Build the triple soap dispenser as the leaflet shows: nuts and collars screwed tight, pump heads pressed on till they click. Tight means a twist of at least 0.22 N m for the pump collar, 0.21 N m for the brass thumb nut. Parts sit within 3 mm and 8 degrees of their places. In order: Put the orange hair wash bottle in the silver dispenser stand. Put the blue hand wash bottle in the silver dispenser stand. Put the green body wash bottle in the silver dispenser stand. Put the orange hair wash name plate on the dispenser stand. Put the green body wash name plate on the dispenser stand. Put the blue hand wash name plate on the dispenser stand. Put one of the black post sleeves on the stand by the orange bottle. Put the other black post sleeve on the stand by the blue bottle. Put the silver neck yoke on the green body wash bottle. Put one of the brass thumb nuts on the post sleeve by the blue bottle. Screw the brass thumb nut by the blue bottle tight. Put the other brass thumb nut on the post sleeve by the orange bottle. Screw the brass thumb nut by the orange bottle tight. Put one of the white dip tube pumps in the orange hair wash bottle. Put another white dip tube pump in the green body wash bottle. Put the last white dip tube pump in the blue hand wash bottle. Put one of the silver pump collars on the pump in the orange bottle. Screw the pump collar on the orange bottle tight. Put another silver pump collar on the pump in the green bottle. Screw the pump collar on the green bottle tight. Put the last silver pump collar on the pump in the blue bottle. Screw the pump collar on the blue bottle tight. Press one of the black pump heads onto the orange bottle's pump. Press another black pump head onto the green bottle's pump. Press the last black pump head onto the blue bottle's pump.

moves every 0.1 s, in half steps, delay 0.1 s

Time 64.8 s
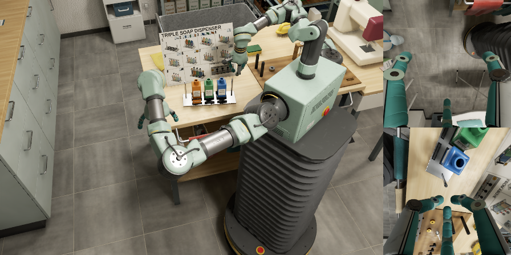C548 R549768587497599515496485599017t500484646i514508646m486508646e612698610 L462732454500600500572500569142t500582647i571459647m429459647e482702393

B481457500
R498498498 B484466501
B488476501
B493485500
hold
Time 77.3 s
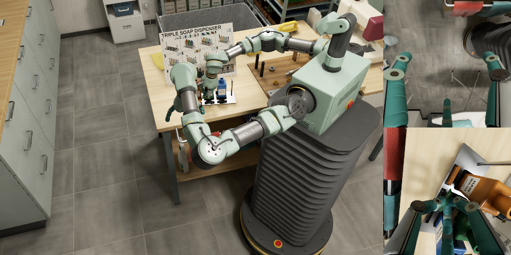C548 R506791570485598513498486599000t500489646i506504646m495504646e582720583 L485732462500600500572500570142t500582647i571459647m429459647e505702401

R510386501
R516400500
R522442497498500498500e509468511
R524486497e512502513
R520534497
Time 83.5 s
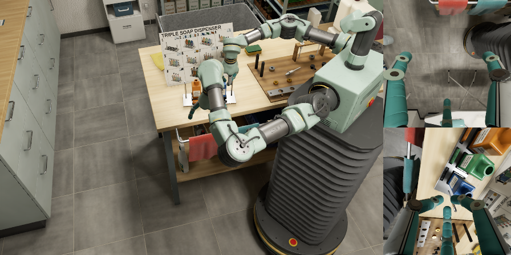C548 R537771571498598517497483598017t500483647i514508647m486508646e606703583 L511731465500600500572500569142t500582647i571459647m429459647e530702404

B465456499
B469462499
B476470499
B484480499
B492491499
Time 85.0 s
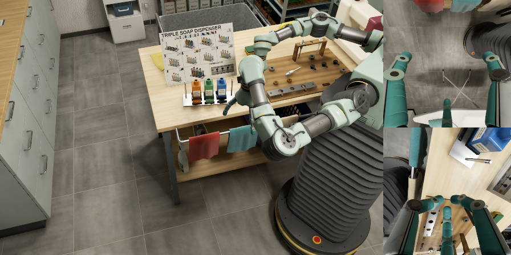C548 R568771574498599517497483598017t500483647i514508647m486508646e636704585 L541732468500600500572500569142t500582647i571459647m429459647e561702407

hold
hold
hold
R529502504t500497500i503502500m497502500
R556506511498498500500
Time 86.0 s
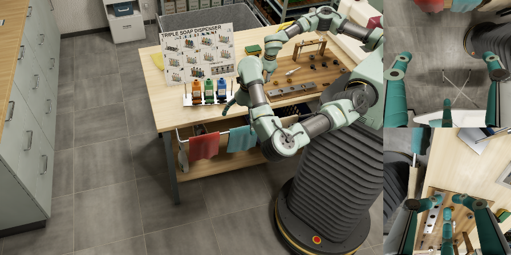C548 R584774578498599515494485599024t500480647i517510647m483510646e648704599 L541732468500600500572500569142t500582647i571459647m429459647e560702407

R647522534494494497500e611520583
R646522536494494497500 L502498498
R646522536494494497500
R646522536494492497500
R643524534494492497500
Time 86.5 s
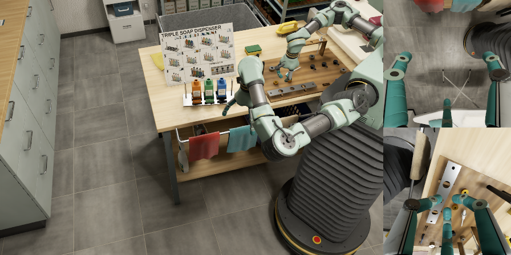C548 R612779585498599511489489599024t500480647i517510647m483510646e671706616 L541732468500600500572500569142t500582647i571459647m429459647e561702407

R642524536494492497500
R642524538494494499500
R644526538494494499500
R646528536494492499500
R648526538494492499500
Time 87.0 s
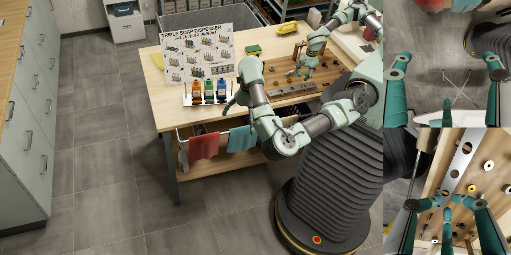C548 R640784592499600507484493598024t500480647i517510647m483510646e698709625 L541732468500600500572500569142t500582647i571459647m429459647e561702407

R648522540496492499500
R646520540496494499500
R644518538494494499500
R642518538494494497500
R638518539494492499500
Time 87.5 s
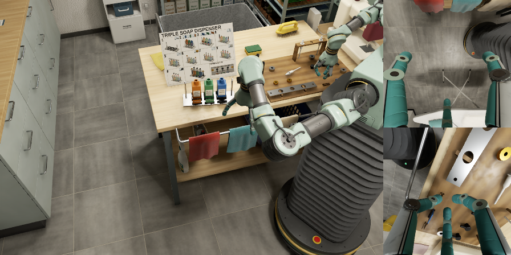C548 R668789600499600503479497598024t500480647i517510647m483510646e731711625 L541732468500600500572500569142t500582647i571459647m429459647e561702407

R623516533496494499500
R600514526496494499500
R564508514
hold
hold
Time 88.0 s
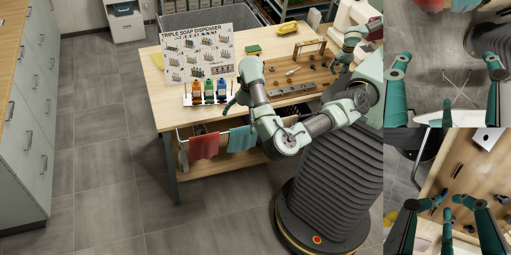C548 R690792606500600500475500597024t500480647i517510647m483510646e757712615 L541732468500600500572500569142t500582647i571459647m429459647e561702407

hold
hold
hold
hold
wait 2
R500498500
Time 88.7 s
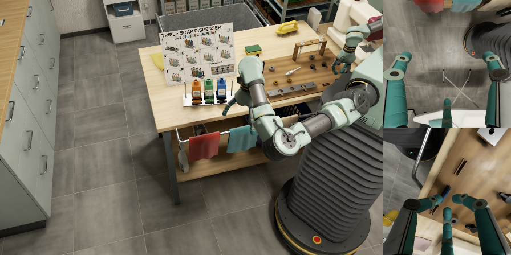C548 R692792606500600500475500597024t500480647i517510647m483510646e759712614 L541732468500600500572500569142t500582647i571459647m429459647e560702407

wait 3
R506518499
R510536499
R512548496
R508546497
R506532497
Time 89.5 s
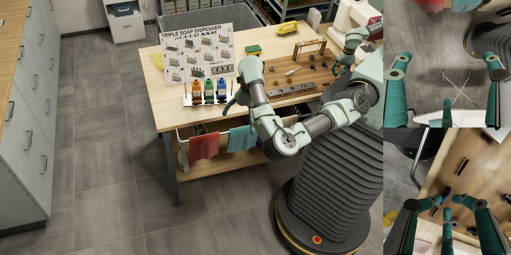C548 R693797606500600499475501597024t500480647i517510647m483510646e758714615 L541732468500600500572500569142t500582647i571459647m429459647e560702407

hold
hold
hold
hold
Rt500504500i496497500m503498500
Rt500505500i495497500m504497500
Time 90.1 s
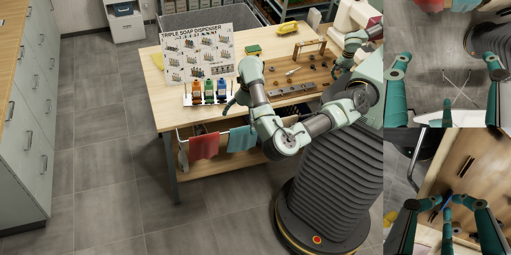C548 R693801606500600500475500597024t500480647i517510647m483510646e758715615 L541732468500600500572500569142t500582647i571459647m429459647e560702407

R500498498t500505500
Rt500505500i495497500m504497500
Rt500505500i495497500m504498500
R502496500t500505500i495497500m504498500
R504482499t500505500i494497499m505497500
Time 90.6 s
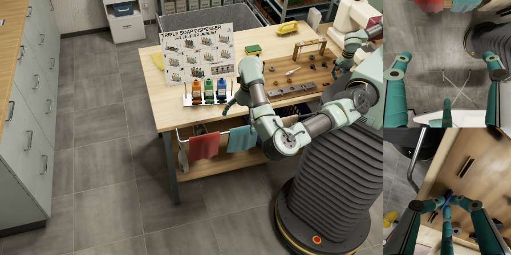C548 R693801606500600500475500597010t500487647i511506647m488507647e757715615 L541732468500600500572500569142t500582647i571459647m429459647e560702407

R504466499t500500499i499499499m505497500
R502446498m505497499
R498436496m506496499
R498434496t500509497i492494496m506496496
R500442500t500515493i484490490m512492491
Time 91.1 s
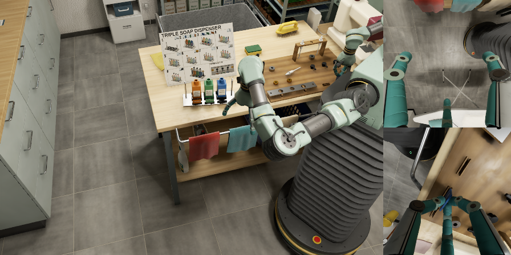C548 R693795606500600500475500597005t500487647i509505647m493505647e759713614 L541732468500600500572500569142t500582647i571459647m429459647e560702407

R502458500t500520490i478487485m517489486
Rt500518490i481488486
Rt500517491m518488486
R502496500i481488486
hold
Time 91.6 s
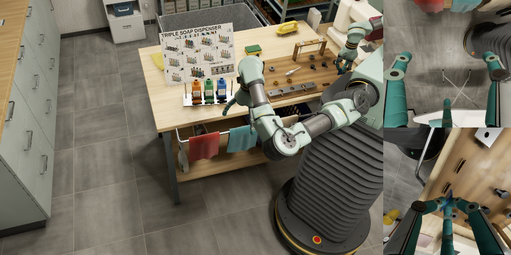C548 R693787606500600500475500597000t500490646i505505646m494505646e761711613 L541732468500600500572500569142t500582647i571459647m429459647e560702407

hold
B501501500
B503506500
B507512500
R496496497502500500500 B511518500
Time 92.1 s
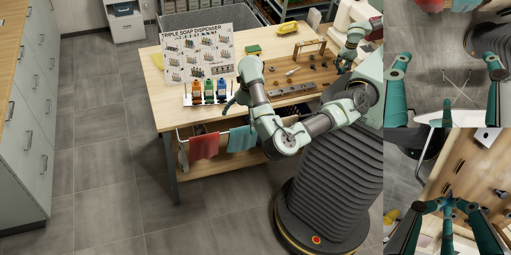C548 R692787606500600499475501597000t500490646i505505646m494505646e760711613 L541731468500600500572501569142t500582647i571459647m429459647e559702407

B514524500
R494496497 B518531500
B521536500
B524541500
B527546500
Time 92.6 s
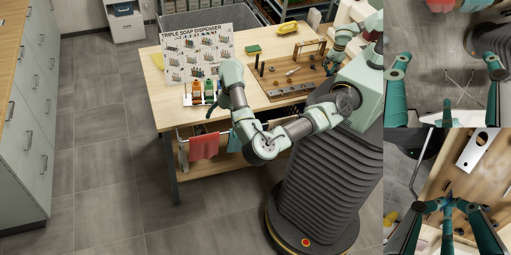C548 R673787602500600500475500597000t500490646i505505646m494505646e743711610 L522732464500600500572500569142t500582647i571459647m429459647e544702403

B529550500
B531553500
B533557500
B535560500
B536561500
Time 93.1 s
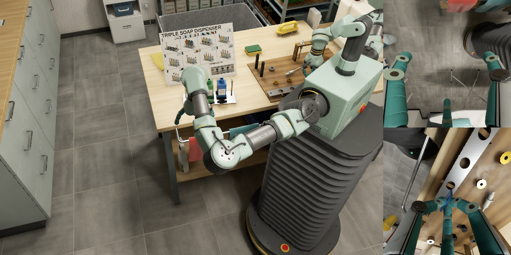C548 R638787593500600500475500597000t500490646i505505646m494505646e706711600 L487732456500600500572500569142t500582647i571459647m429459647e506702394

B537562500
B537563500
B537563500
B537562500
B536561500
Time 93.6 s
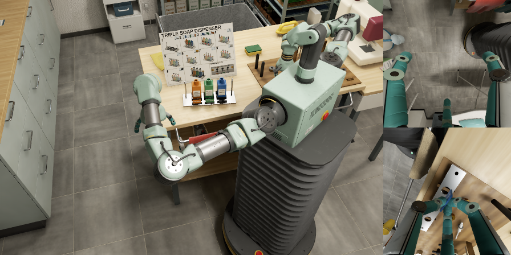C548 R603787585500600500475500597000t500490646i505505646m494505646e675711593 L452732447500600500572500569142t500582647i571459647m429459647e475702387

B535560500
B533557500
B531553500
B529549500
B527546500
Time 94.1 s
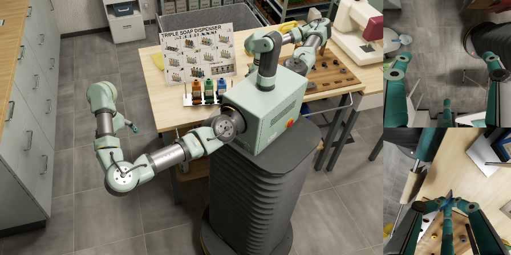C548 R569787577500600500475500597000t500490646i505505646m494505646e640711585 L417732439500600500572500569142t500582647i571459647m429459647e440702379

B524541500
B521535500
B517530500
B514524500
B511518500
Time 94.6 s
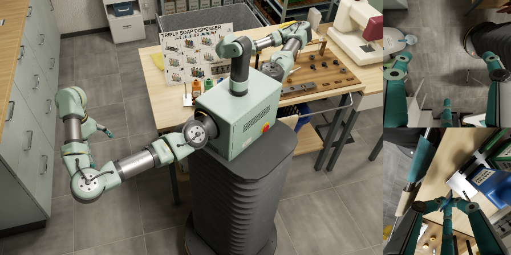C548 R547787572500600500475500597000t500490646i505505646m494505646e617711579 L395732434500600500572500569142t500582647i571459647m429459647e416702374

B507512500
hold
hold
hold
hold
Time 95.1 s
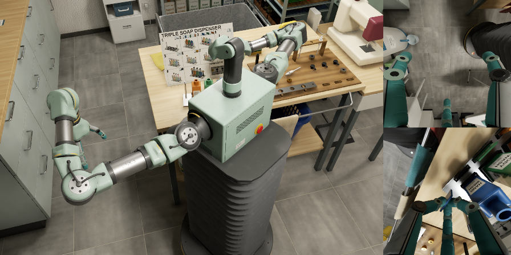C548 R542787571500600500475500597000t500490646i505505646m494505646e611711578 L391732433500600500572500569142t500582647i571459647m429459647e410702372

hold
hold
R499472496
R501446496
R501432496
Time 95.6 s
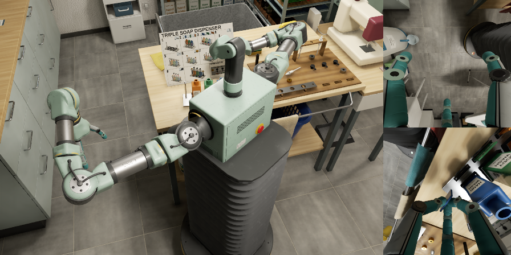C548 R542785571500600500475500597000t500490646i505505646m494505646e611711578 L391732433500600500572500569142t500582647i571459647m429459647e410702372

R499434496502502502500
R489444495502506504500
R479452495505510507500
R467462496507514511500
R463470495510518513500
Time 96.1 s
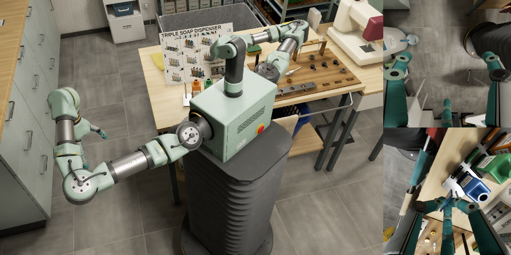C548 R540774570497600502478497598000t500490646i505505646m494504646e611708578 L391732433500600500572500569142t500582647i571459647m429459647e410702372

R459480495510520513500
R461488495510520515500
R463500497510520515500
R465516496508518515500
R475544497505514511500
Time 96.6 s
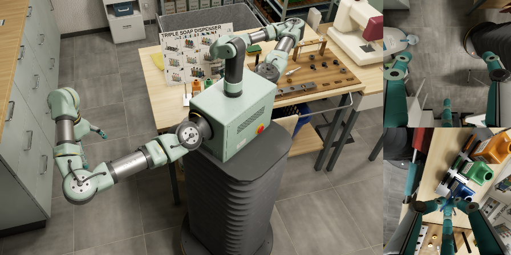C548 R532771570489599510492489599000t500490646i505505646m494504646e607707580 L391732433500600500573500569142t500582647i571459647m429459647e410702372

R484572498505508507500
R494590499
R498598498
R502594500500500502500
R504582499e485526506
